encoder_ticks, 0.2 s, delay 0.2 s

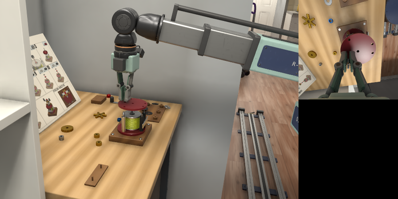R joints 1 100 109 99 0 -100 106, 708 -15 134, 0 0 -100, -95 30 0, 7. Torso joints 620. Base. Camera 557 847 466, 8 -93 -36, -99 -10 4
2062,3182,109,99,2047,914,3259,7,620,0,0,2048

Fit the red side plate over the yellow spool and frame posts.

2060,3174,108,98,2043,928,3260,0,620,0,0,2048
